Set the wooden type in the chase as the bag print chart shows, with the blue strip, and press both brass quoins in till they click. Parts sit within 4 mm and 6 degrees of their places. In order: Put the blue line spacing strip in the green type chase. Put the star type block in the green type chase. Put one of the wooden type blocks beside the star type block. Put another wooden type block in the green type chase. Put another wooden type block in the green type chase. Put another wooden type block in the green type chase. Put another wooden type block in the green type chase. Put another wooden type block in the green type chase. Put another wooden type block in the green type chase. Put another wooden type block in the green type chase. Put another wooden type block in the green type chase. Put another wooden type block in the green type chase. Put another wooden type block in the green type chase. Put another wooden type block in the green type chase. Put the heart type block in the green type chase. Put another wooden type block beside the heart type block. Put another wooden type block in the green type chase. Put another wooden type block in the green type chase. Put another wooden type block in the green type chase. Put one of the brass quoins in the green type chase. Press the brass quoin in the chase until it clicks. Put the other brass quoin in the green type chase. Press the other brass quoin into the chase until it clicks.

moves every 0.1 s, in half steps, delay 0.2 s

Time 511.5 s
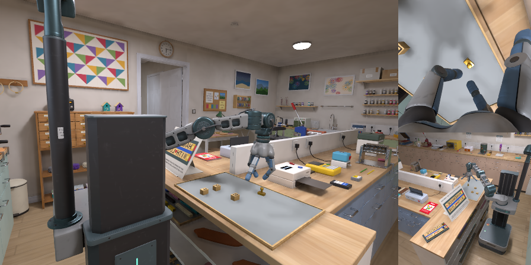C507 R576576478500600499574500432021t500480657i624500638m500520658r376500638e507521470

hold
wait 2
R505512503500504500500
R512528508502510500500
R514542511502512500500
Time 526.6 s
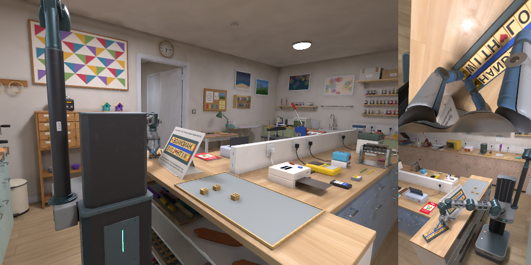C507 R412588638500600500598500519009t500486657i624500638m500514657r376500638e396532571

Rt500498502i501500499m500503503r499500499
Rt500503499i499500501m500495498r501500501
Rt500497502i501500499m500504502r499500499
Rt500499501
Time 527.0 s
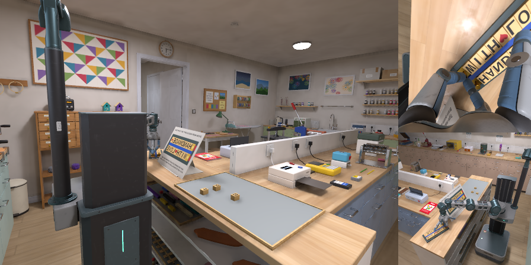C507 R412588638500600500598500519000t500490656i623500639m500508656r377500639e396532571

Rt500498501r499500499
Rm500502501
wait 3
R500502500
R500504500
R500506500
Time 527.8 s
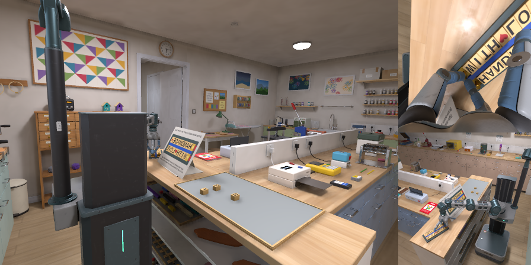C507 R412588638500600500598500519004t500488657i624500638m500512657r376500638e396532571

hold
R500504500
R500506500
R500508500
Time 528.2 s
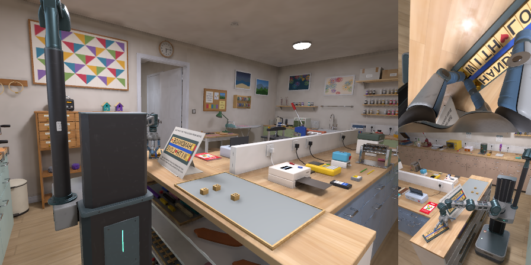C507 R411589638500600500598500519004t500489657i624500638m500512657r376500638e396533571

R500508500
R500510500t500499501
R502512500498500500500
R502512500
R502514500m500500501
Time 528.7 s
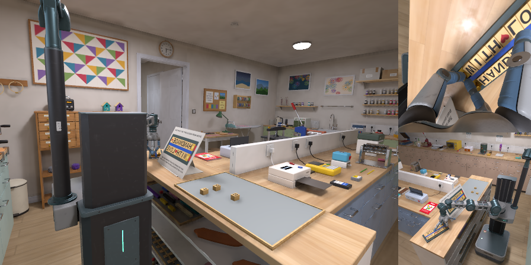C507 R411589639500600500598500519003t500489657i624500638m500512657r376500638e396533571

R500516500t500498502
R500518500
R500520500t500497502
R500502502500500500500
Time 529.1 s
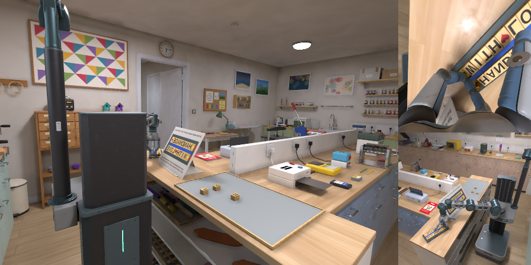C507 R411589638500600500598500519003t500490657i624500638m500512658r376500638e396533571

hold
R500504500m500499500
hold
hold
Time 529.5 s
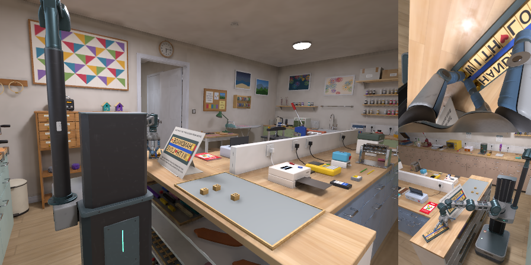C507 R411589639500600500598500520005t500488658i624500638m500512658r376500638e396533571

Rm500499499
R500502500498500500500
R500492498
R500476498498500500500t500499500
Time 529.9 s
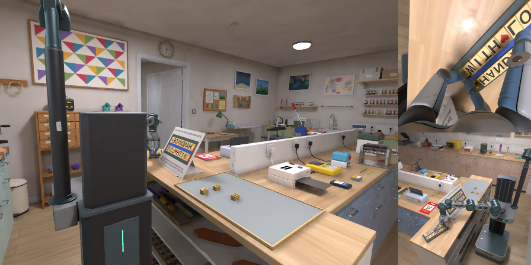C507 R411589639500600500598500520005t500488658i624500638m500512658r376500638e396533571

R497454496498494500500
R495438495500484500500t500496499m500506500
R488430490500466500500t500484499m500518500
R479426486500450502500t500484499
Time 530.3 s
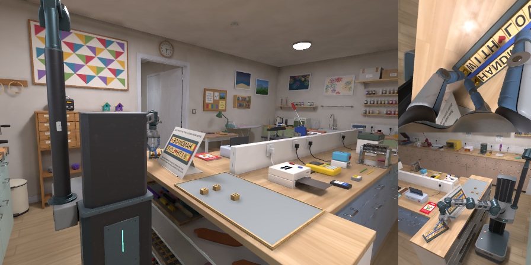C507 R411583638500600499597500523005t500487658i624500638m500511657r376500638e397528571

R476426482500442502500t500488500m500513500
R478430482500440502500
R480438484498448500500
R485452487498458500500
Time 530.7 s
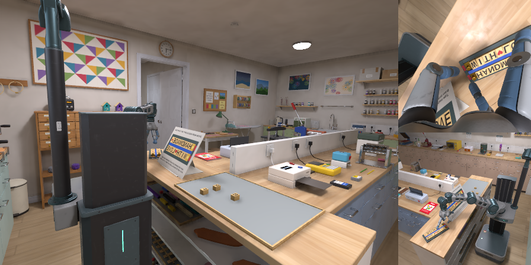C507 R407567635500600500583500556038t500471657i624500638m500528657r376500638e397513568

R490468490498472502500
R493480493500482502500
hold
R498498498500498500500
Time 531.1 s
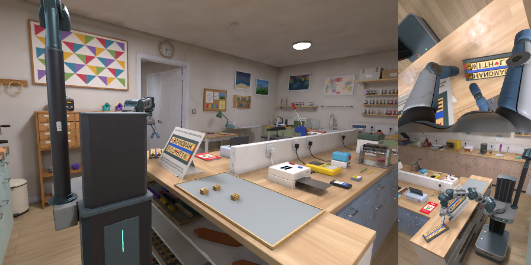C507 R404558633500600499565501576040t500471658i624500638m500529657r376500638e399501564

hold
hold
hold
hold
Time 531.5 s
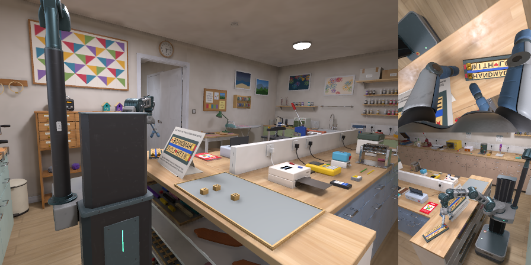C507 R403557633500600499563501578040t500471658i624500638m500529657r376500638e400500563

hold
hold
hold
hold
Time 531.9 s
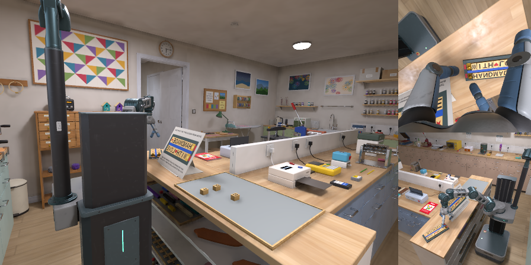C507 R403557633500600499563501578040t500471658i624500638m500529657r376500638e400500563

hold
hold
hold
hold
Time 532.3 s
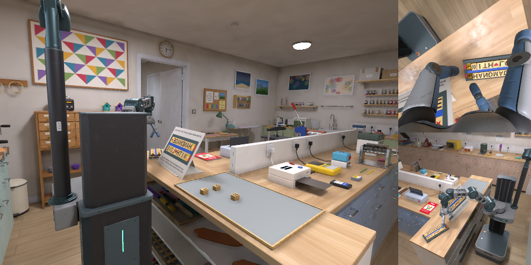C507 R403557633500600499563501578040t500471658i624500638m500529657r376500638e400500563

done
